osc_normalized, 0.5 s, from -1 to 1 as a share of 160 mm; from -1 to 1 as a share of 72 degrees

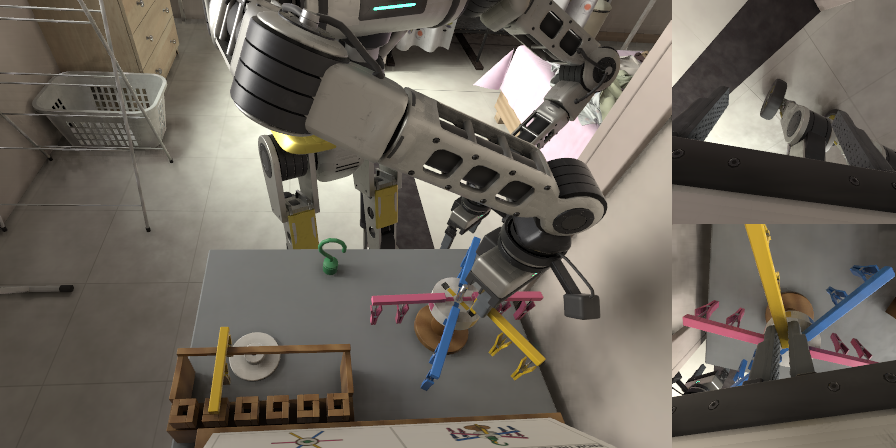R 495 -29 939, 0 0 -100, 14 -99 0, 11. L 219 250 642, 0 0 -100, 26 -97 0, 110. Base. Camera 642 -372 1405, -57 34 -74, 43 90 7

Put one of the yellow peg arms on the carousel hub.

[-0.003, -0.008, -0.028, 0.000, 0.000, 0.000, 1.00, 0.000, 0.000, 0.000, 0.000, 0.000, 0.000, -1.00, 0.000, 0.000, 0.000]
